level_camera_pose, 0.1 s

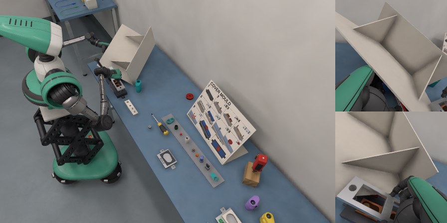R -366 1140 1243, -20 92 33, 85 0 53, 35, tips 13 11 124, 15 79 125, 6 45 62, -10 43 56, -22 42 51. L -420 1114 1455, 37 58 -73, -89 0 -45, 30, tips 15 -16 124, 15 -78 125, 6 -43 74, -10 -40 66, -21 -39 60. Base. Camera 1237, 1 77 63, 100 -1 0
R408785561480592533585500553035t500500500i500500500m500500500r500500500l500500500 L395778614537558427411500455030t500500500i500500500m500500500r500500500l500500500 B500500500

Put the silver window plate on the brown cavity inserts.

R408785560480592533585500553020t504521497i502479496 L395778614536558427411500455030l501500499
